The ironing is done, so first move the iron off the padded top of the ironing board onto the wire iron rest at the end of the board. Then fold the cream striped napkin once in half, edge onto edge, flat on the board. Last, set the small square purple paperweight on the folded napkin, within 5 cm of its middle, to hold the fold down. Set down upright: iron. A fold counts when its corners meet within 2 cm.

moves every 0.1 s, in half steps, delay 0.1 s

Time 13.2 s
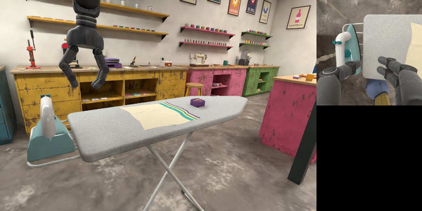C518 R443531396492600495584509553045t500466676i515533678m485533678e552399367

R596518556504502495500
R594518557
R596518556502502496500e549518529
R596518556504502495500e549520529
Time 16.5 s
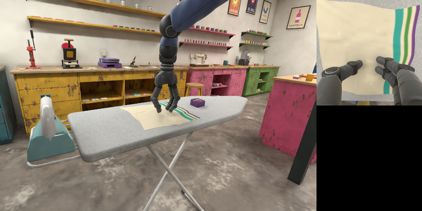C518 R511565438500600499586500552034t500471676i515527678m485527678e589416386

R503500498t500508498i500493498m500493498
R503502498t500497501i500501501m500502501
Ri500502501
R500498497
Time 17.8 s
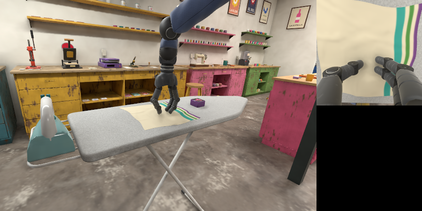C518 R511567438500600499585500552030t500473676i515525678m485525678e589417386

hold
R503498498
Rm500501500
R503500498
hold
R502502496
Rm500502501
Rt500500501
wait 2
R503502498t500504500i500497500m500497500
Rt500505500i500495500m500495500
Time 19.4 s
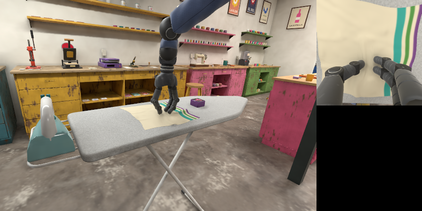C518 R511567438500600499585501552021t500476677i515519678m485520678e589417386

Ri500495500m500495500
Ri500495500m500495500
Ri500495500m500495500
Ri500495500m500495500
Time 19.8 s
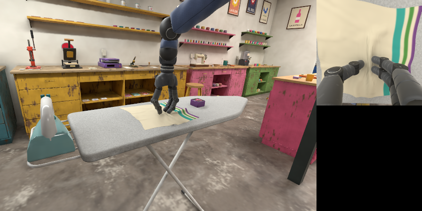C518 R511567438500600499585500552017t500475677i515513678m485515678e589417386

Ri500495500m500495500
Ri500495500m500495500
R502502496i500495500m500495500
Ri500495500m500495500
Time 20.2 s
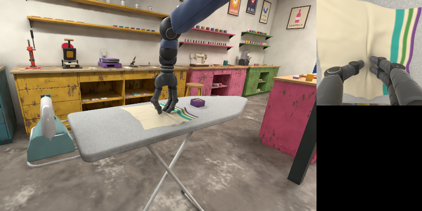C518 R511567438500600499586500552012t500475677i515508678m485510678e589417386

Ri500495500m500495500
R503500498i500496500m500495500
Ri500499500m500498500
Rt500507498i500496498m500496498
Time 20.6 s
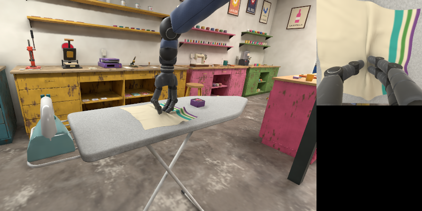C518 R511567438500600499586500552008t500475677i515504678m485506678e589417386

Rt500513496i500492496m500493496
R502500496t500516495i500489495m500490495
hold
R502498496t500509497i500492497m500494498
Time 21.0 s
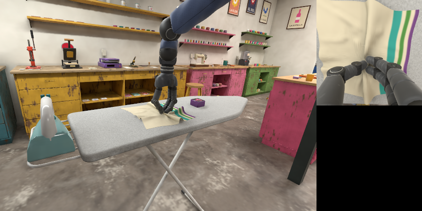C518 R511567438500600499585500552000t500484674i515500676m485500675e589417386

hold
R503500498m500494498
Rt500510496
Rm500494497
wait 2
R500492497
R499482496
R494468492
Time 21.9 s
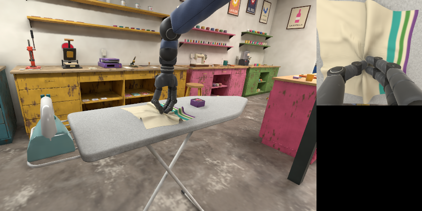C518 R511567438500600499586500552000t500484675i515499677m485499676e589416386

R488458487
R476466481
R462480476
R458494474
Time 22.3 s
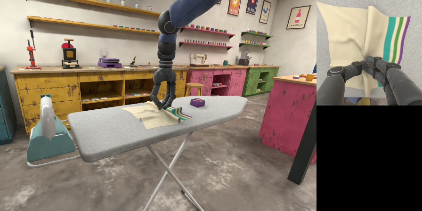C518 R507561435500600500586500552000t500484675i515499677m485499676e586413384

R458496474
R460496473
R463496473
R469496478
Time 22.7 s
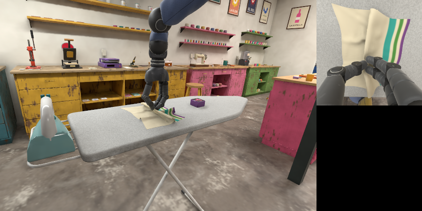C518 R498561430500600500585500552000t500484675i515499677m485499676e580412383

R481496484
R490494490
R498496494
hold
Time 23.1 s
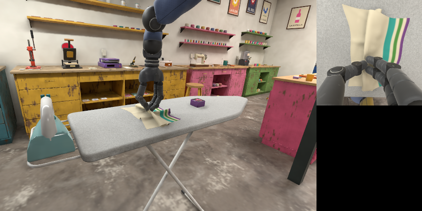C518 R494561427500600500585500552000t500484675i515499677m485499676e577412382

hold
R502496499
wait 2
R504494499
hold
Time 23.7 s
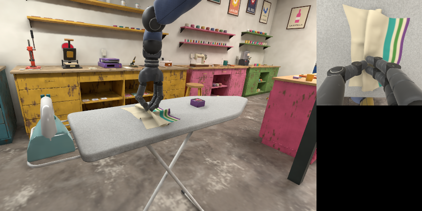C518 R494561428500600499586500552000t500484675i515499677m485499676e578412382

hold
hold
R491496492
R482496486
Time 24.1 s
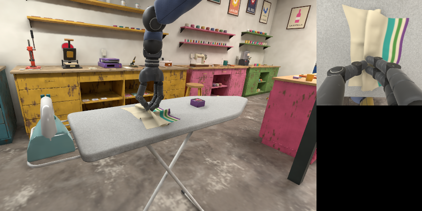C518 R494561428500600499586500552000t500484675i515499677m485499676e578412382

R469496478
R459496471
R449496465
R448498464
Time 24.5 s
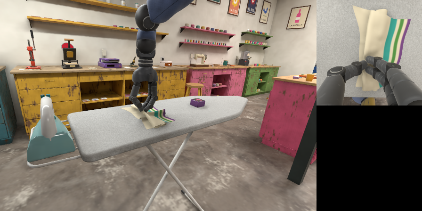C518 R485561422500600500586500552000t500484675i515499677m485499676e570412380

R445496463
R445496463
R445496463
R445494463e453516490
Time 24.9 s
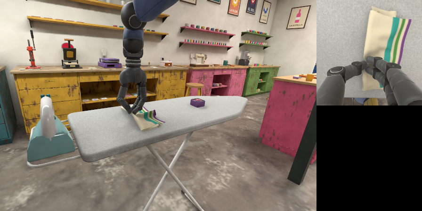C518 R474561415501600500586500552000t500484675i515499677m485499676e560412377

R444494465
R447496465
R445496463500500503500
R445496463
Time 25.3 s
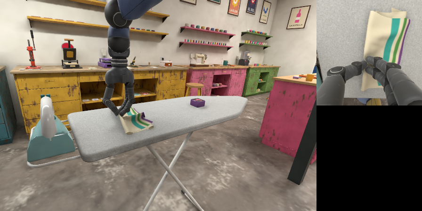C518 R462561408500600500586500552000t500484675i515499677m485499676e551413374

R448494467
R453496467
R465496473
R477496482
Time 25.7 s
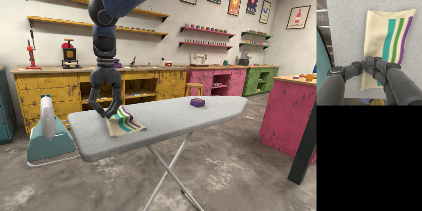C518 R452561402500600499586500552000t500484675i515499677m485499676e543413370

R488494491
hold
hold
hold
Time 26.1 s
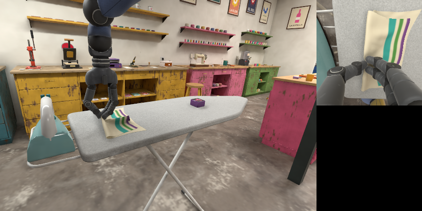C518 R450560401500600499586501552000t500484675i515499677m485499676e542413370

hold
Rt500502499i500502500m500503501
Rt500481503i500527504m500528505
Rt500463503i500553503m500545505
Ri500547502m500548502
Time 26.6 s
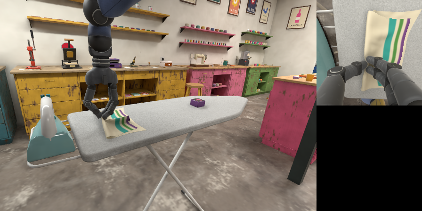C518 R450560401500600499586501552015t500475676i515512679m485513679e542413370

Rt500472499
Ri500518497m500521497
hold
Rm500507499
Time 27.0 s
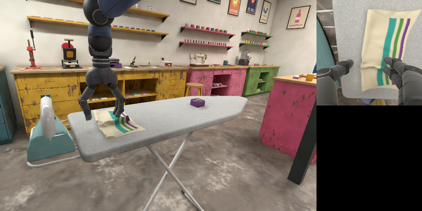C518 R450560401500600499586501552091t500441677i515554679m485554679e542413370

hold
hold
R503486498
R503470498502502499500
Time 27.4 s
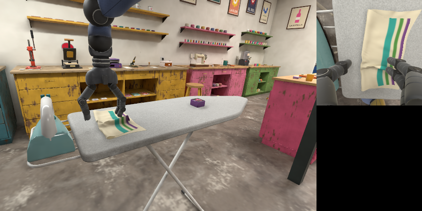C518 R450560401500600499586501552096t500440676i515559678m485559678e543413370

R504462499502512499500
R507468500500524500500
R511478502500534500500
R512480503500538500500e515518516
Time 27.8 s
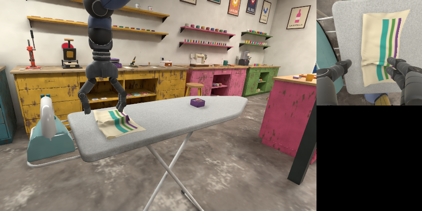C518 R452554402500600500592500538097t500440676i515559678m485559678e546411370

R512482503500538500500
R515486504500538500500
R517490502500538500500
R518492504500538500500
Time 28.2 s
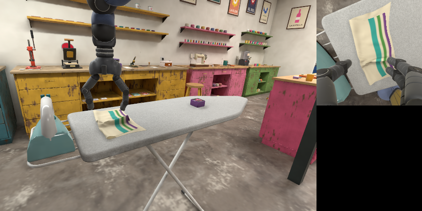C518 R454552403500600500599500511097t500440676i515559678m485559678e550413373

R518496504500538500500
R516498505500538500500
R515498504500538500500
R515500504500540500500
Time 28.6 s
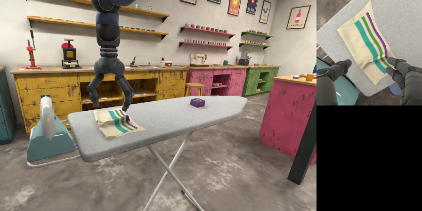C518 R457552405500600500599500483097t500440676i515559678m485559678e554415376

R518500504500540500500
R515500504500538500500
R515502504500538500500
R515504504500538500500
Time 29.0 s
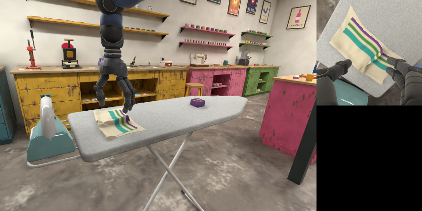C518 R460553406500600500590500456097t500440676i515559678m485559678e558418379

R515506504500538500500e509530516
R512508503500538500500
R512510503500538500500
R511510502500538500500
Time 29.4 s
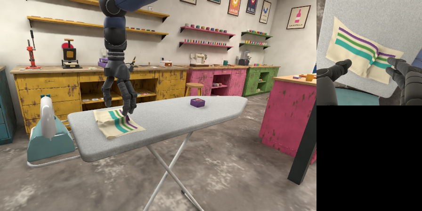C518 R463555407500600500574500433097t500440676i515559678m485559678e561422382

R511512502500538500500
R510516500500538500500
R507522500501532502500
R504528499501522502500
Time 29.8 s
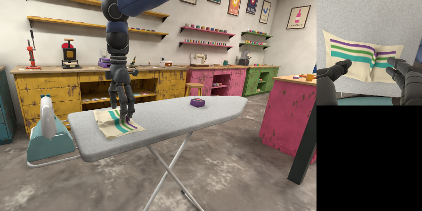C518 R464559408500600500554500416097t500440676i515559678m485559678e563426384

R504532499500510500500
R503532498
R502522496
hold
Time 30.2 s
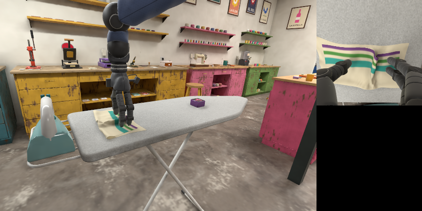C518 R464566408500600500550500414097t500440676i515559678m485559678e561429384

R503498498
hold
hold
hold
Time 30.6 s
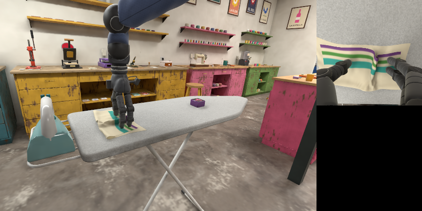C518 R465566408500600500550500414097t500440676i515559678m485559678e561429384

R500498497
R500500497
R502500496
R503502498
R503500498
hold
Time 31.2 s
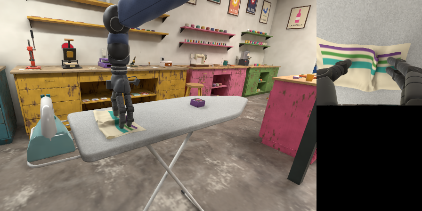C518 R465567408500600500551499414096t500440676i515559678m485559678e561430384

hold
R502496499500500500500
hold
hold
R502496496
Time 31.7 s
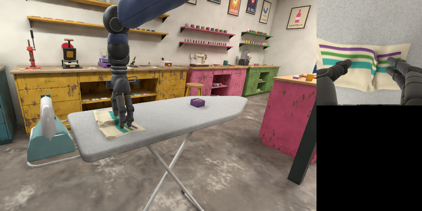C518 R465567408501600499550499414097t500440676i515559678m485559678e560430384

hold
Rt500493500i500507500m500507499
R502500499t500483500i500515500m500518499
R502500499500500500500t500478500i500518500m500529498
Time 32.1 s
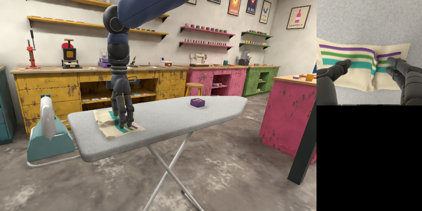C518 R465567408500600499550499414103t500436677i515562678m485562678e561430384

R502500496t500485500i500518500m500525498
Rt500491500i500518499m500511499
Rt500494500i500514499m500499501
R502498499t500494499i500506499m500495501
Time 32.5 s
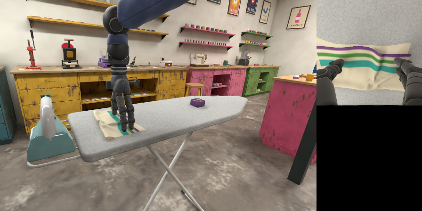C518 R465567408501600499550499414146t500417677i515585678m485588677e560430384

Rt500496499i500497500m500496501
Ri500494501
hold
Rt500501500i500497501m500499501
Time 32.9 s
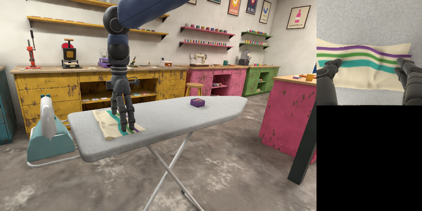C518 R465567408501600499550499414149t500413676i515585678m485584678e560430384

Ri500497501
R503496500t500502500
R508498504m500498501
R513498508500502500500t500502500i500498500
R517496512
